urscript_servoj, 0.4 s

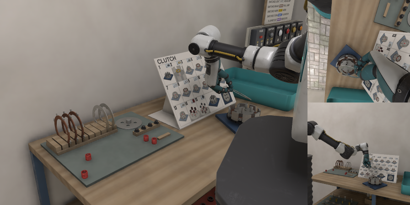R joints 14 55 77 36 -106 -59, 286 -655 165, -57 -59 -56, 40 40 -83, 0, tips 15 41 124, 24 52 125, 7 53 125, -11 42 56, -22 41 51. Torso joints 438. Base. Camera 84 389 512, 42 -83 -37, -89 -46 -1
servoj([0.2421, 0.9516, 1.3506, 0.6290, -1.8475, -1.0286])
rq_move(255)
set_thumb([0.015, 0.041, 0.124])
set_index([0.024, 0.052, 0.125])
set_middle([0.007, 0.053, 0.125])
set_ring([-0.011, 0.042, 0.056])
set_little([-0.022, 0.041, 0.051])
set_torso([0.438])
set_base([0.000, 0.000, 0.0000])

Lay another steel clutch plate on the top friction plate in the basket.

servoj([0.2662, 0.8975, 1.1893, 0.4894, -1.7980, -1.0579])
set_thumb([0.018, 0.063, 0.114])
set_index([0.021, 0.041, 0.120])
set_middle([0.005, 0.043, 0.119])
set_ring([-0.011, 0.043, 0.056])
set_little([-0.021, 0.041, 0.052])
set_base([0.000, 0.000, 0.0002])
